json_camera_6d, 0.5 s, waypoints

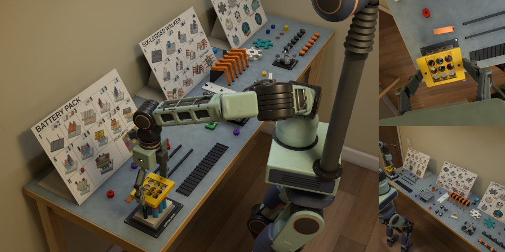R -114 192 1471, -1 79 61, 51 -53 68, 113. Base. Camera 1173, 1 -79 -61
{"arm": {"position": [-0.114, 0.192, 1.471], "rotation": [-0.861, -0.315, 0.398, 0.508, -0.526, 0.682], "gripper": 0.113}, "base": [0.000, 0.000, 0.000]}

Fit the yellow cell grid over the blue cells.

{"arm": {"position": [-0.114, 0.199, 1.478], "rotation": [-0.854, -0.327, 0.405, 0.520, -0.522, 0.676], "gripper": 0.104}, "base": [0.000, 0.000, 0.000]}
